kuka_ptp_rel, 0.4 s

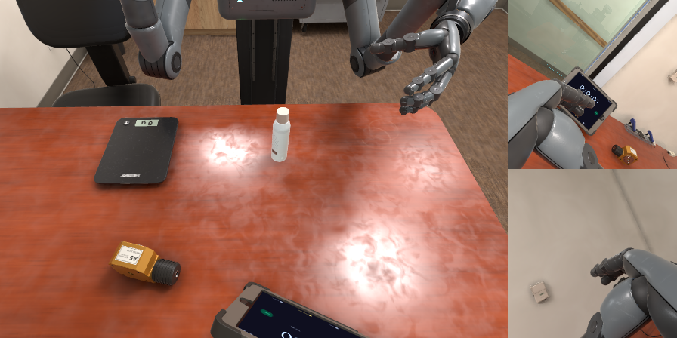R joints 43 16 24 137 0 -91 61, 517 -372 478, 92 29 -26, 37 -83 40, 96, tips 17 -13 122, 29 106 124, 6 107 125, -18 107 121. L joints 18 17 17 128 60 -78 67, 572 194 274, 19 -95 -23, -97 -22 9, 96, tips 17 13 122, 29 -106 123, 6 -107 125, -18 -107 121. Torso joints 505. Camera 991 -36 557, -60 -1 -80, 0 100 -1

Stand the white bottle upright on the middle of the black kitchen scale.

R: PTP_REL {A1 0.00, A2 0.00, A3 -0.07, A4 -0.03, A5 -0.07, A6 0.02, A7 0.02}
L: PTP_REL {A1 1.60, A2 5.74, A3 -12.33, A4 7.25, A5 -14.47, A6 -7.75, A7 8.62}
L: GRIP(93.3)
L: SET_thumb({thumb_x 0.1, thumb_y -5.6, thumb_z 1.6})
L: SET_index({index_x -0.2, index_y 5.0, index_z 1.4})
L: SET_middle({middle_x 0.0, middle_y 1.8, middle_z 0.0})
L: SET_ring({ring_x 0.3, ring_y 3.3, ring_z 0.1})
